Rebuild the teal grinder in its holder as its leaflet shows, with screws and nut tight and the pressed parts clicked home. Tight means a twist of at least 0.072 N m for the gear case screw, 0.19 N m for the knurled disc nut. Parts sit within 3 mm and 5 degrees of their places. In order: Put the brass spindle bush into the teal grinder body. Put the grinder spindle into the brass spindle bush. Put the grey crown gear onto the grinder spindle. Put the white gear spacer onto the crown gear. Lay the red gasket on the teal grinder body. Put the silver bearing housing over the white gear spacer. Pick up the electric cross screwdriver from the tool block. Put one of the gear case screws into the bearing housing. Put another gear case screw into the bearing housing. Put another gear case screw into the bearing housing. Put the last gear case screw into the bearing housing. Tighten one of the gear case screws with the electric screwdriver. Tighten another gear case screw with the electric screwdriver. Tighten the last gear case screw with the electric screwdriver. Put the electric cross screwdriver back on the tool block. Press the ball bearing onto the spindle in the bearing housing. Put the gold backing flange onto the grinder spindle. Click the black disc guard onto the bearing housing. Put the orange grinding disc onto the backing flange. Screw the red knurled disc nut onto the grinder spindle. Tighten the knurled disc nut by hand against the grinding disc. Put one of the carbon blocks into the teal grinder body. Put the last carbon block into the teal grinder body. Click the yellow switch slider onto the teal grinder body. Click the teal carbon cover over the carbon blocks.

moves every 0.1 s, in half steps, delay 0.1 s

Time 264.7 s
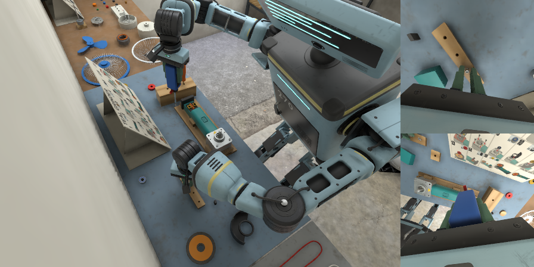C554 R477649423500600500411500545042e499616493 L492710345500600500403500523015e553644299

L500498500500500500497
hold
L499500502500500500497
L500500500
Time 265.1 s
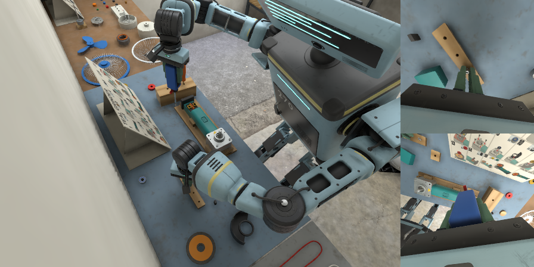C554 R477649423500600500411500545042e499616493 L492710345500600500403500523008e553644299

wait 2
L500498500
L500494500
L500488500
L502480501
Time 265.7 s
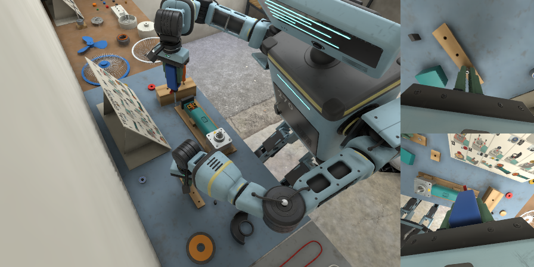C554 R477649423500600500411500545042e499616493 L492709345500600500403500523008e553644299

L504470505
L504460509
L505452516
L509450525
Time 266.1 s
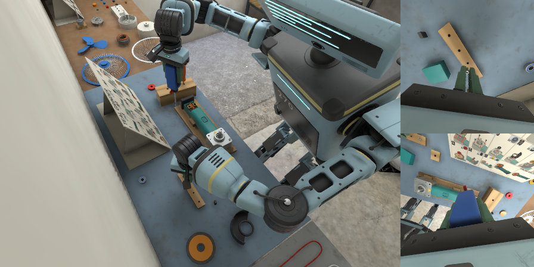C554 R477649423500600500411500545042e499616493 L493702346500600500403500523008e553641298

L511450538
L514452549
L519462561
L523472570
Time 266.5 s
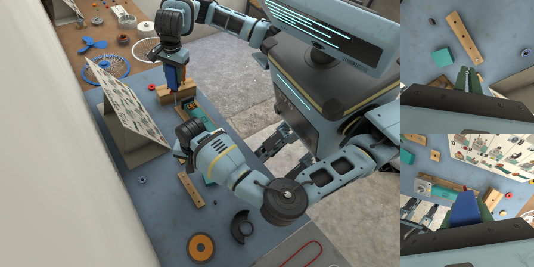C554 R477649423500600500411500545042e499616493 L495693354500600500403499523008e551636301

L521480576e480484539
L522482579
L525484578
L530486577
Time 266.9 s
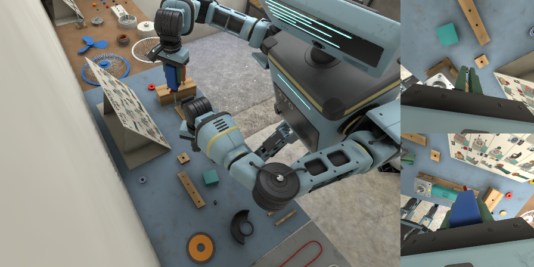C554 R477649423500600500411500545042e499616493 L500687372500600500403500523008e547632309

L533490571
L536498566
L536508559
L531514547
